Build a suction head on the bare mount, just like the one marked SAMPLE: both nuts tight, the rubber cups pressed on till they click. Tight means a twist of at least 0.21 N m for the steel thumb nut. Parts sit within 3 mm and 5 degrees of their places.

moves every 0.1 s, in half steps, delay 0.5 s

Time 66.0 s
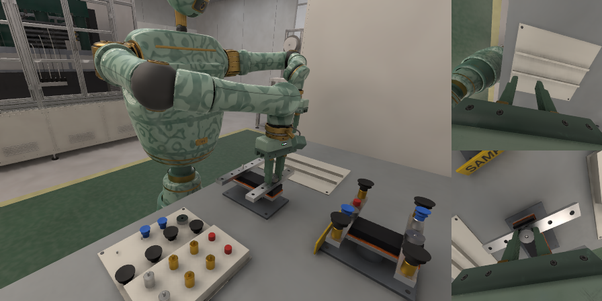C523 R535578382499600500407499464027e469516357 L566565457501600500573499431037e579499528

R500496500500566500500
hold
hold
hold
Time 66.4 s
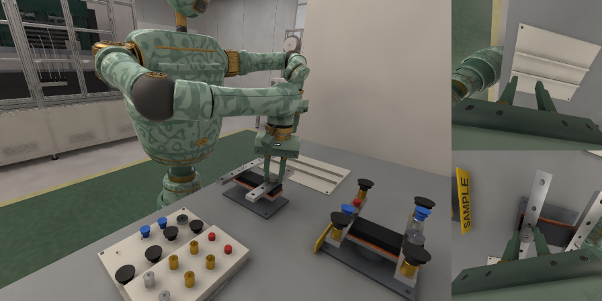C523 R535578382499600500412499547027e468521358 L566565457501600500573499431037e579499528

R498496499501500498512
hold
hold
R499500502
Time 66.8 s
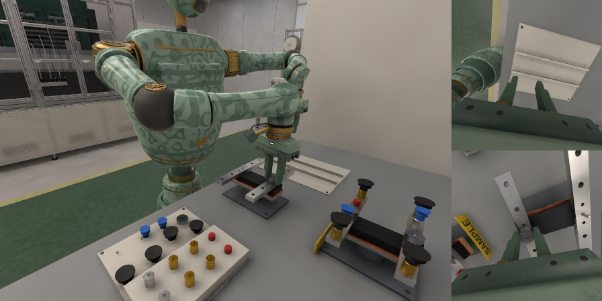C523 R535578381499600500437500578027e468524359 L566565457501600500573499431037e579499528

R499500502500490500500
R499500502500450500500
R500500500500406500500
R500500500500384500500
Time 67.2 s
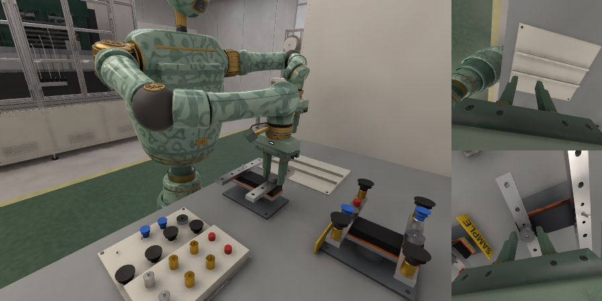C523 R535578381500600500438500578039e467524358 L566565457501600500573499431037e579499528

R500498500498380499500
R498498499498382499500
R497498501500382500500
R499498502500382500500
